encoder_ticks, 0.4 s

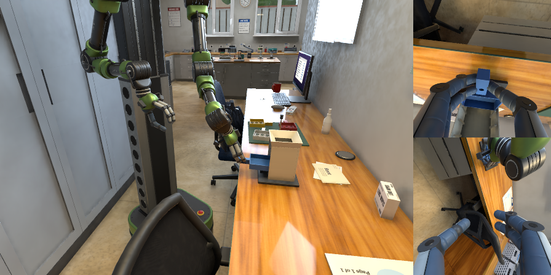R joints -3 -46 140 0 -85 -11, 301 -194 268, 74 16 -66, 63 18 75, 42, tips 0 -30 145, 12 29 147, -12 29 147. L joints -37 15 57 -35 -100 -8, 504 55 77, 44 19 -88, -52 85 -7, 14, tips 0 16 144, 12 -15 145, -12 -15 146. Torso joints 798. Base. Camera 1010 -728 600, -62 67 -41, 74 67 -1
2018,1525,3639,2048,1084,1920,42,0,-30,145,12,29,147,-12,29,147,1633,2223,2695,1652,913,1953,14,0,16,144,12,-15,145,-12,-15,146,798,0,0,2048

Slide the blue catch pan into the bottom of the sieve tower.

2018,1524,3639,2048,1084,1920,42,0,-30,146,12,29,147,-12,29,147,1713,2295,2581,1621,992,1917,0,0,-8,133,12,8,134,-12,7,135,798,0,0,2048
